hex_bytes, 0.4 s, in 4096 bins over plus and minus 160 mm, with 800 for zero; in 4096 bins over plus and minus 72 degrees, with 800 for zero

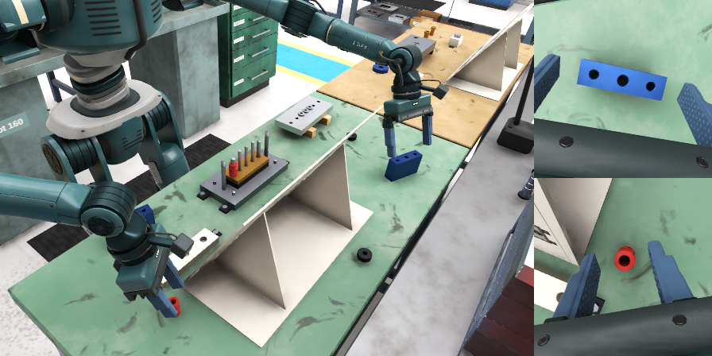R -133 596 406, 33 95 -1, -3 0 -100, 46. L 379 557 828, 20 91 -35, -87 0 -49, 110. Base. Camera 644, 3 63 78, 100 -5 0

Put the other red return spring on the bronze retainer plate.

797803924800800800956800800800800800800000800800800
